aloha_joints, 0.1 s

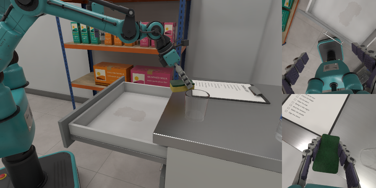R joints 18 44 108 -4 55 7, 792 -441 943, 52 -23 -82, -40 -92 0, 46. L joints -27 19 87 0 90 27, 516 -69 1098, 0 0 -100, 0 -100 0, 116. Torso joints 55. Camera 318 -989 1206, 39 82 -42, 90 -43 0
[-0.473, 0.333, 1.511, -0.002, 1.569, 0.473, 1.00, 0.314, 0.769, 1.882, -0.069, 0.963, 0.120, 0.40, 0.055]

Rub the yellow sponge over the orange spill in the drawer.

[-0.472, 0.333, 1.511, -0.001, 1.570, 0.472, 1.00, 0.332, 0.961, 1.725, -0.191, 0.979, 0.331, 0.39, 0.055]
